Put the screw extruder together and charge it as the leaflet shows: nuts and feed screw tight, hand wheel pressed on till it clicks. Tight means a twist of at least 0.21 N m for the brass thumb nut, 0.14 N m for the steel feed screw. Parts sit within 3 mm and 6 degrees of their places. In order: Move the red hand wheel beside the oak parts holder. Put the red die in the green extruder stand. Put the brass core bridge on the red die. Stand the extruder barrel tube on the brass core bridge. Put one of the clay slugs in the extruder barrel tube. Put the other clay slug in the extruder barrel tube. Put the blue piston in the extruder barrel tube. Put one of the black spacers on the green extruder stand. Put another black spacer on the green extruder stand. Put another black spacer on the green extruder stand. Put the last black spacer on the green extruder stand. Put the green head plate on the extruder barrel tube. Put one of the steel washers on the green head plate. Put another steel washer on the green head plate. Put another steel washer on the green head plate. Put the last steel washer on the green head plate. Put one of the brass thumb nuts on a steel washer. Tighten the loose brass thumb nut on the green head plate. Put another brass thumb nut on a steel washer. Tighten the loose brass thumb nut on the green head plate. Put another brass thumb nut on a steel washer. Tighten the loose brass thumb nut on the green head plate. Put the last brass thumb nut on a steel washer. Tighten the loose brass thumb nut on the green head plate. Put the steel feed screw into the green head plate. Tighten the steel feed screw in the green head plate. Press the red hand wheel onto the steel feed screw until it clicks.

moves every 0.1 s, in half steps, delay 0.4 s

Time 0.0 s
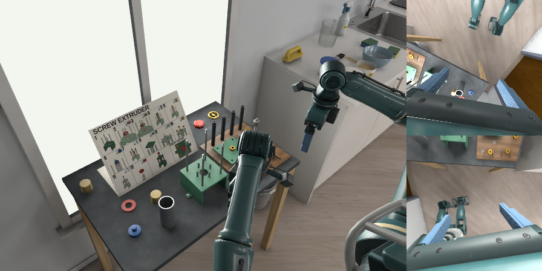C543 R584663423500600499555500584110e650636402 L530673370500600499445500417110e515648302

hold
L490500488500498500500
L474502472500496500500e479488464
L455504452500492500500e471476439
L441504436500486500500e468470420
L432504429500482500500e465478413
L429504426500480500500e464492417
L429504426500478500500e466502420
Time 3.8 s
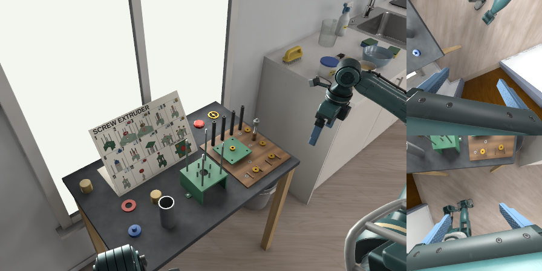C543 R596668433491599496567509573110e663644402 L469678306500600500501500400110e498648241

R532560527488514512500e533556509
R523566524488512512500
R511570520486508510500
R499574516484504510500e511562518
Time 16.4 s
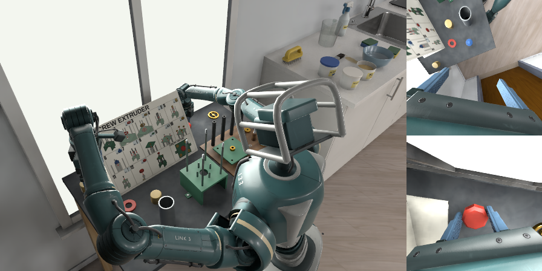C543 R483773559500600499546501589055e541698516 L429678396500600500507500400110e462648333

R502444502e514458512
R500420500e516452515
R500420500e515456508
R500436500e510464504
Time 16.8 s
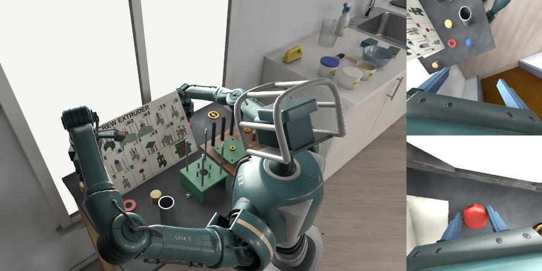C543 R483773559501600500546500589055e541696516 L429678396500600500507500400110e462648333

R500458500
R500482500
hold
R500500500
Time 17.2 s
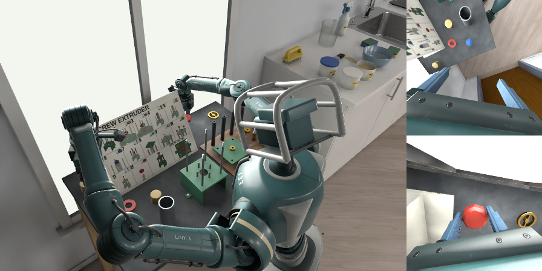C543 R483757560500600501546499589055e545686518 L429678396500600500507500400110e462648333

hold
R507492493
R522480479
R540466464
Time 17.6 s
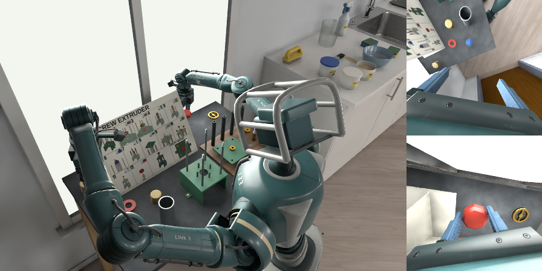C543 R483753560501600500546499589055e545685518 L429678396500600500507500400110e462648333

R556456450498498502500
R564448441e598452522
R564446439498498500500
R565446437
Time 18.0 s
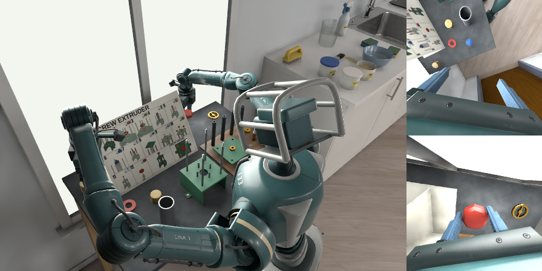C543 R488749555501600501546499589055e554680522 L429678396500600500507500400110e462648333

R565446437498498498500
R561444437498496500500
R557442432
R552440429498498498500e554488494
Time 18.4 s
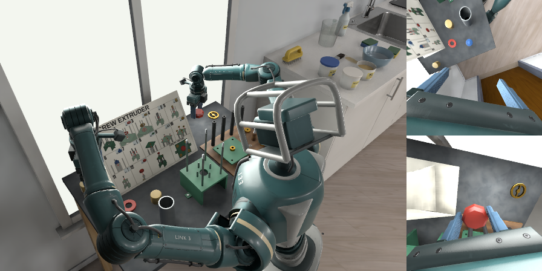C543 R502738542500600501545500589055e575672526 L429678396500600500507500400110e462648333

R544440426498498498500e540486492
R535438422498496498500e528486492
R523438421e513480492
R511438417498498500500
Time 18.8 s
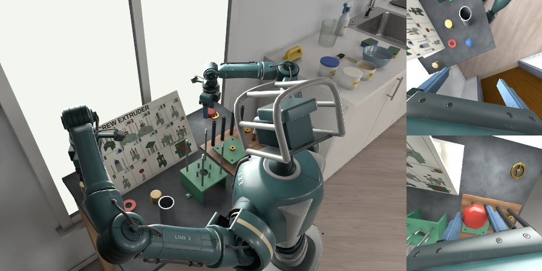C543 R514725528499600500543500590055e590670525 L429678396500600500507500400110e462648333

R502438413498496500500
R492438412
R483440412498496500500
R475444413e453442476
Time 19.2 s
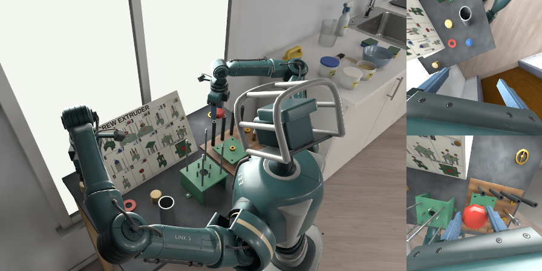C543 R520712510500600500541500591055e593666524 L429678396500600500507500400110e462648333

R471446412500496500500e448438472
R468454410e443442467
R466464408498498500500e441448464
R467492412498498500500e443460467
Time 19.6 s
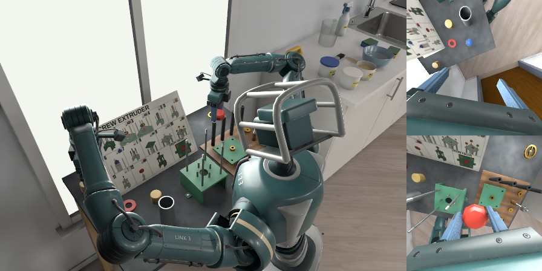C543 R517699492500600500539500592055e585655520 L429678396500600500507500400110e462648333

R472530423498496502500e445478475
R480566444e455500489
R490590472e465516503
R495600491e474526512
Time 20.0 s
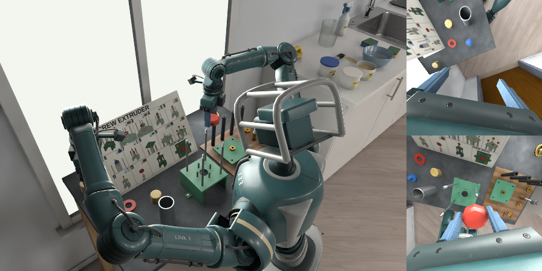C543 R511692474500600500537500593055e576646514 L429678396500600500507500400110e462648333

R498596498e476528512
R500580500
R500560500
R500536500
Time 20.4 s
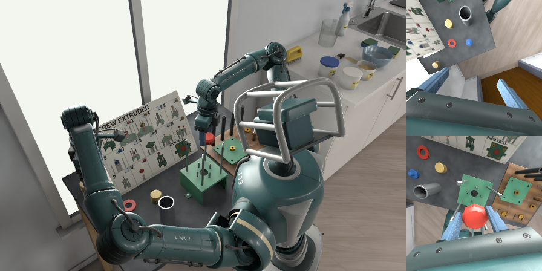C543 R507707464500600500536500593055e566644511 L429678396500600500507500400110e462648333

hold
R500502500
hold
hold
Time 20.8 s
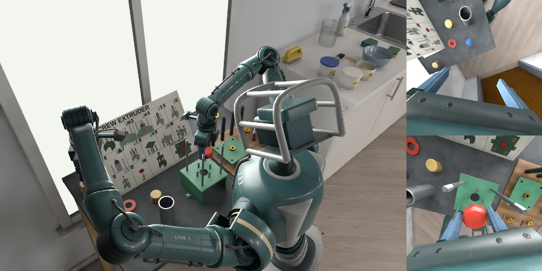C543 R507723464500600499536501593055e561650514 L429678396500600500507500400110e462648333

R500514502
R497528504500500498500
R497540504
R497546504
R500550500e484514501
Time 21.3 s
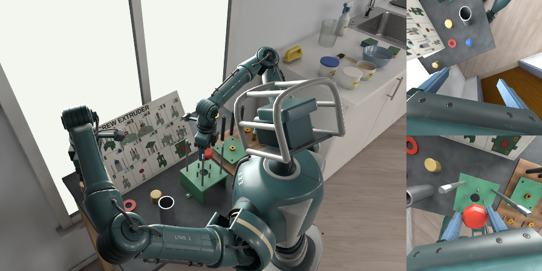C543 R507725464500600499536501593055e560651514 L429678396500600500507500400110e462648333

R502548500e484512499
R500540500e486512500
R500532500
R500524500
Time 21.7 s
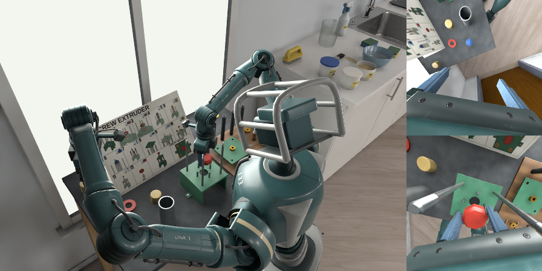C543 R506735465501600500536500593055e556655515 L429678396500600500507500400110e462648333

R500520500
R500520500
R500520500
R500520500
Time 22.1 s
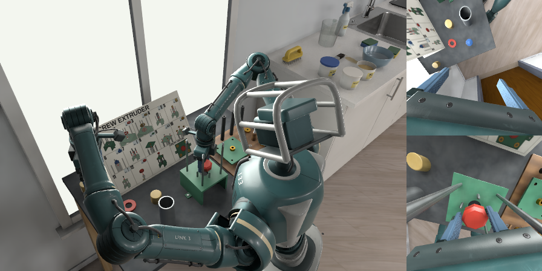C543 R507742465501600500536500593055e554657515 L429678396500600500507500400110e462648333

R500520500
R500518500
R502520498
R502516498500500500500
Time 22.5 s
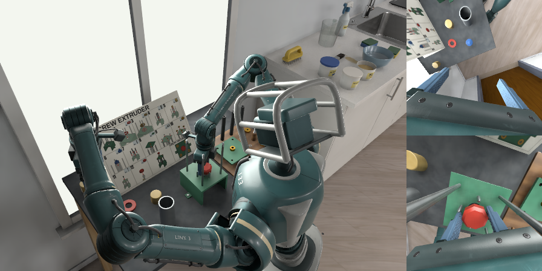C543 R506747465500600500536500593055e552659515 L429678396500600500507500400110e462648333

hold
hold
R502480498
R502450498
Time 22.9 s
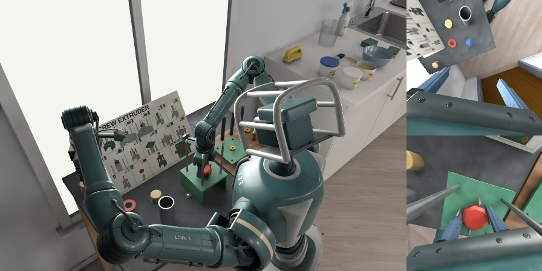C543 R506750465500600500536500593055e551661515 L429678396500600500507500400110e462648333

R502418498e531460495
R502402498e536454491
R500394500e536460491
R500392500e534464489
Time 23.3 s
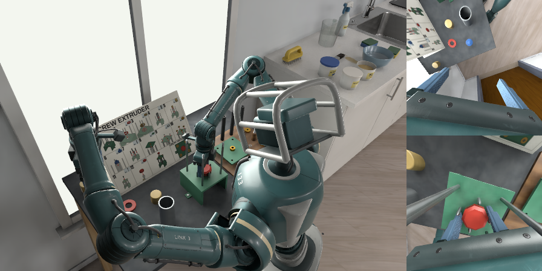C543 R506745465501600499536500593054e553659516 L429678396500600500507500400110e462648333

R500392500e530466489
R500392500e527468486
R497394506500504500500e523468483
R494400515500510498500
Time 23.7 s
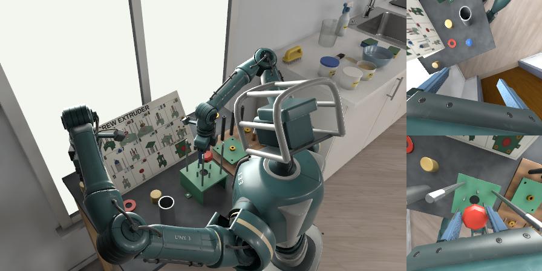C543 R507722465500600499536501593054e561650514 L429678396500600500507500400110e462648333

R486426540500516498500
R476460565500520500500
R469506582502526500500
R468542586502528500500
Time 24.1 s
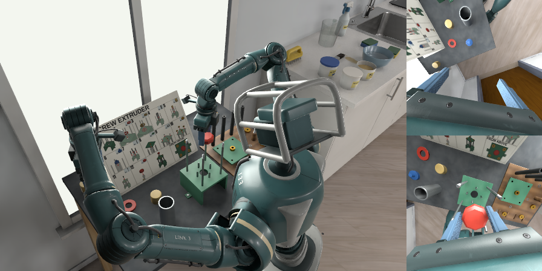C543 R506699466501600499539501592054e566643511 L429678396500600500507500400110e462648333

R470562584502530500500e501528518
R473568583502532500500e499526516
R479570582502534500500
R485570581502536502500
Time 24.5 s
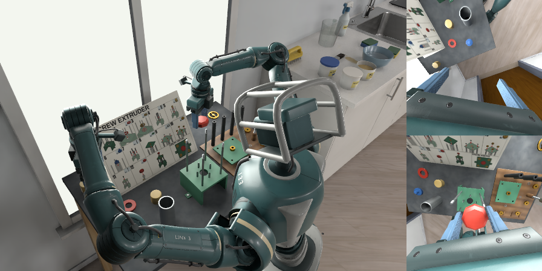C543 R500698482501600499555500584054e568647514 L429678396500600500507500400110e462648333

R493570582502536502500
R499570583502536500500
R505570582500536500500e510548524
R510570580500534500500
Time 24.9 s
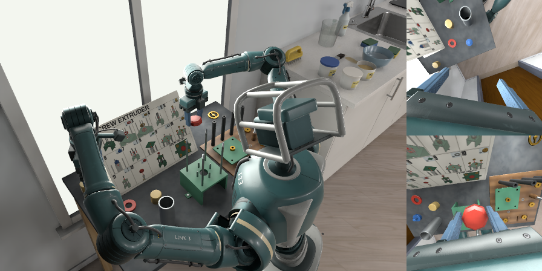C543 R495713500501600500574500567054e568654518 L429678396500600500507500400110e462648333

R518568580502534500500e517548521
R522568578502534500500e521550520
R526568579502532500500
R526570577500530500500
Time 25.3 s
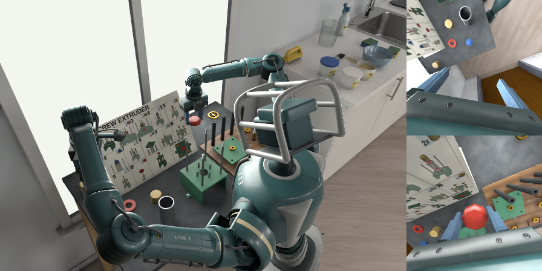C543 R496729518501600499589500545054e570663523 L429678396500600500507500400110e462648333

R525574573500526500500
R524578567502522500500e507546509
R518582549502518500500
R511580530500514500500
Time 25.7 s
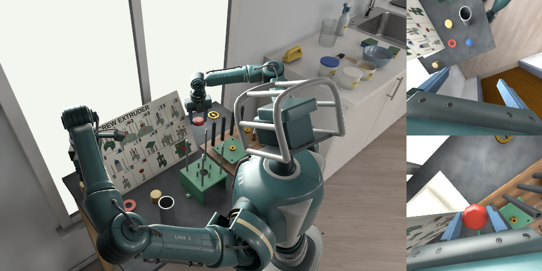C543 R501744535501600500598499521054e574673526 L429678396500600500507500400110e462648333

R504566515500508500500
R501548504
R500526500
hold
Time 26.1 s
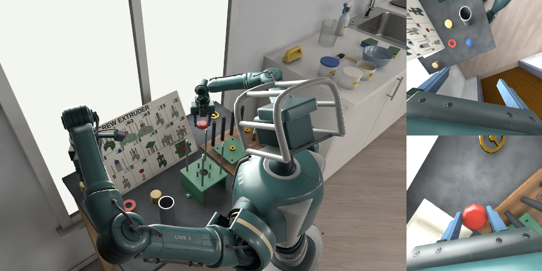C543 R506762546501600500600499507054e573682528 L429678396500600500507500400110e462648333

hold
hold
hold
R500508500502500502500
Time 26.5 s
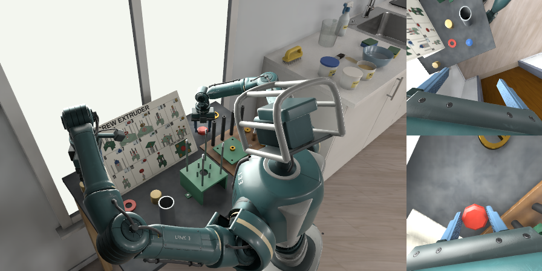C543 R506768547501600500600499506054e572685528 L429678396500600500507500400110e462648333

R500516500504500503500
R502520498
R500518498
R500510500
hold
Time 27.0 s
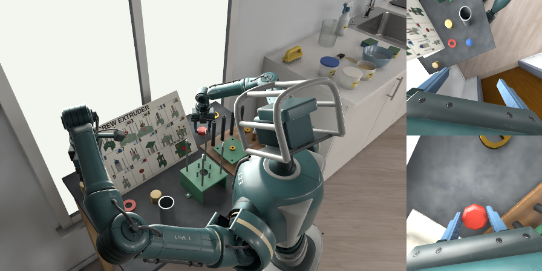C543 R506770547500600501600500506054e572686528 L429678396500600500507500400110e462648333

R500500500
hold
R500500500500500502520
hold
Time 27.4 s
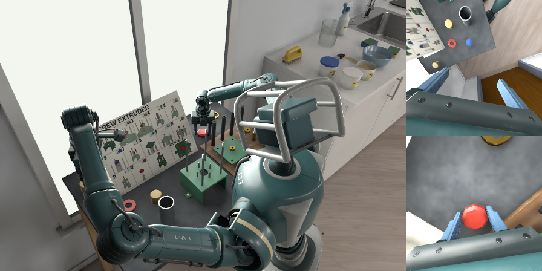C543 R506772547500600501600500506054e572687528 L429678396500600500507500400110e462648333

hold
hold
R500496500 L500504502500500500466
R500478500 L500522510500502500500
R500456500e508474499 L502544523500506500500
